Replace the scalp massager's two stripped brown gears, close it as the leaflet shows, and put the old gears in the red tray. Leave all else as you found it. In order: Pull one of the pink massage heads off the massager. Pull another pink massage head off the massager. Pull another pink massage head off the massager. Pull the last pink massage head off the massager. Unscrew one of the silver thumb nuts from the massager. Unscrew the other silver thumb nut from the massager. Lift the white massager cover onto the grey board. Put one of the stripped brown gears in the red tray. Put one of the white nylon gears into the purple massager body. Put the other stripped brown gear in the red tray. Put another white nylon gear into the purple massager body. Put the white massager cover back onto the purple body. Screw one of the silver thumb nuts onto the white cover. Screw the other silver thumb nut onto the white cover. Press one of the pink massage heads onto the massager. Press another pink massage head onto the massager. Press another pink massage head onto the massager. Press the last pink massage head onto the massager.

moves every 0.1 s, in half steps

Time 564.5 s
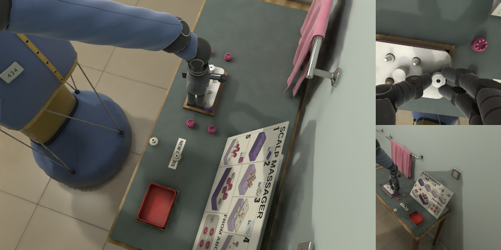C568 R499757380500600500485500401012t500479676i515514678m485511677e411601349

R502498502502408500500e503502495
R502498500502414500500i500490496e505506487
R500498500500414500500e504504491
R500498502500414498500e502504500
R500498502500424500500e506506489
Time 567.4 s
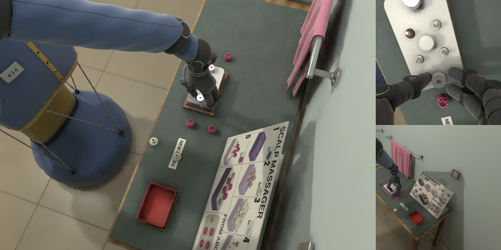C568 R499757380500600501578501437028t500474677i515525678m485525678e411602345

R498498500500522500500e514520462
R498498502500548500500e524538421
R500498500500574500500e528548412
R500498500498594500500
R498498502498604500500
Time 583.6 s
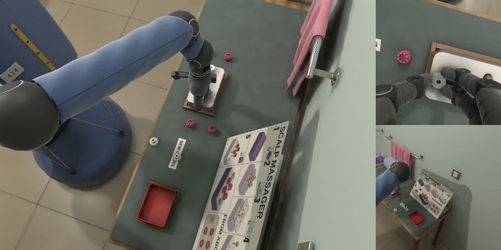C568 R500757380499600500504500600011t500480676i515513678m485512678e424629310

R498498502500394500500e489462533
R498498500500394500500
R498498500500392500500e487462536
R500498500500392500500
R500496502500392498500e487464542
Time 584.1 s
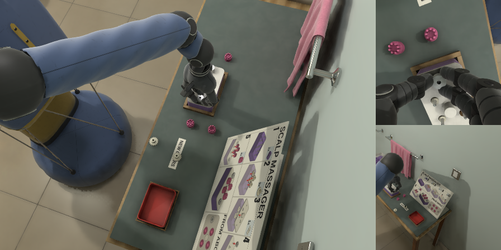C568 R500757380499600499419500559007t500482676i515512678m485511677e420619320

R498496502502394500500
R498496502502394500500e485466544
R500496500500394500500
R498496500500394498500
R498496502500392498500e486472546
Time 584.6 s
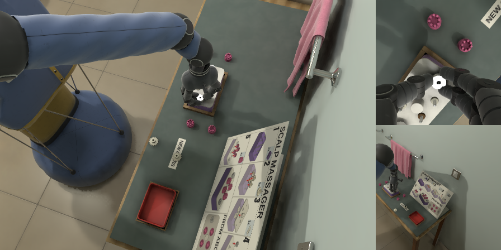C568 R500757380500600499406500466007t500481676i515511678m485511677e416609332

R498496500500392500500
R498496500500394500500e487476552
R500496500502394500500
R500496500502394500500
R500496500500396500500
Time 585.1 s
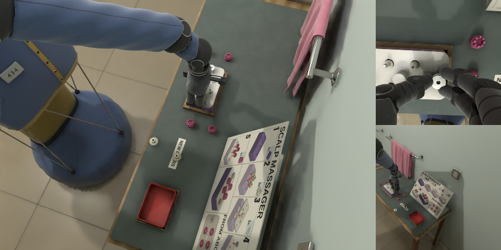C568 R500757380500600500476500403007t500481676i515511677m485510677e412603346

R498496500500404498500e495490534
R498496500500410498500e500500502
R500496500502414500500e505506487
R500496500500416500500e504506491
R500496500500420500500
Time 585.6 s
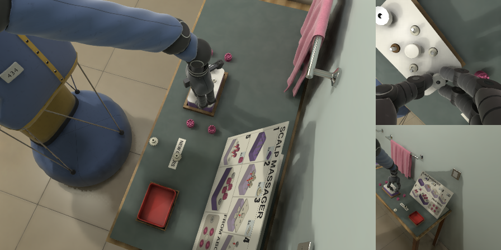C568 R499757380500600501548500412007t500481676i515511677m485510677e411601349

R500496500500430500500e505506493
R500496500500446500500e509512474
R500496500500472500500e509512467
R498494500
Re505506487
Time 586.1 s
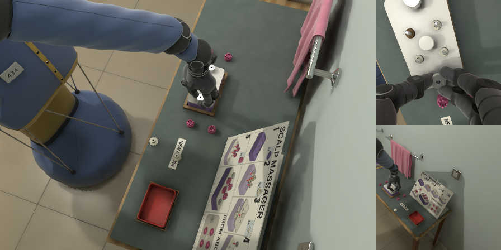C568 R499757380500600501578501437008t500481676i515511677m485510677e411602345

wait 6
Rt500505499i500496499m500497499
Rt500501500i500499500m500499500
Rt500499500i500501500m500501500
Rt500498500i500502500m500502500
Rt500497499i500504499m500504499
Rt500495500i500507500m500508500
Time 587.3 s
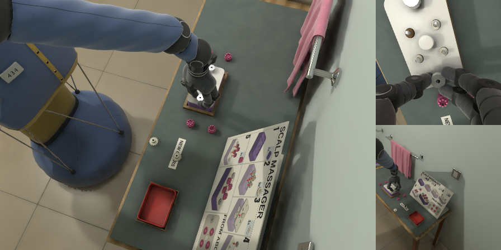C568 R499756379500600501578500437013t500478677i515514678m485512677e411602344

Rt500493500i500512500m500511501
Rt500496500m500509501
Rt500501500i500505500
Rt500502500m500503500
R500498502500506500500
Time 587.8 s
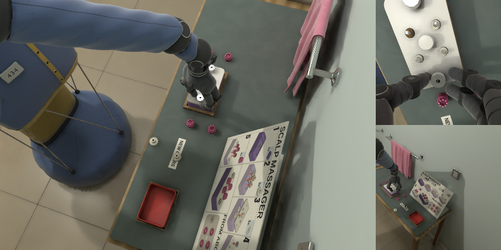C568 R499756379500600501578500437028t500473676i515524678m485523678e411602344

R500498502500526500500e515522456
R498498502500550500500e525542417
R500498500500578500500e528550414
R498498500500598500500
R498498502498606500500
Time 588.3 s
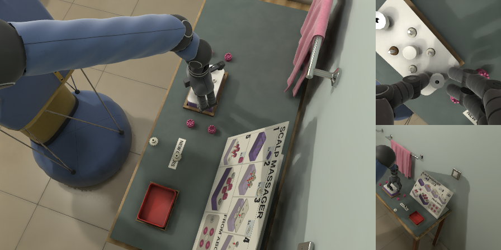C568 R500756379501600501534501406028t500474676i515524678m485524678e416611328

R497498505498606500500
R499500504498606500500
R498500502500606500500
R500500502500606500500e520540469
R500498500498606500500
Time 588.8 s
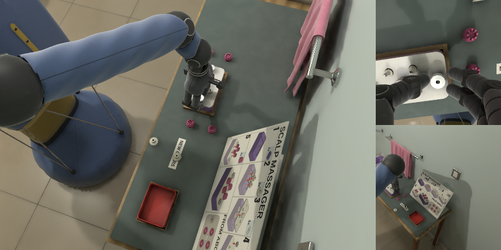C568 R500756380501600501441501419028t500474676i515524678m485524678e420620317

R498498502498606500500
R499498504500606500500e518542471
R498500502500606500500
R498500502500604502500
R500498502498596500500e517538482
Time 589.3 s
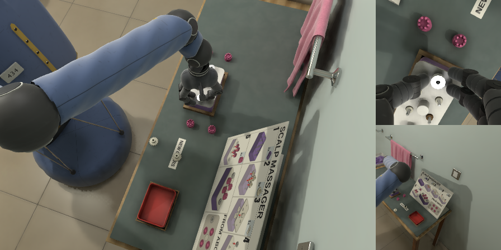C568 R500756380500600500400500504028t500474676i515524678m485524678e424631309

R500498502498590500500e509520494
R499498504500590500500
R499498504500596500500e511530485
R498500502500600502500
R498498502500600500500
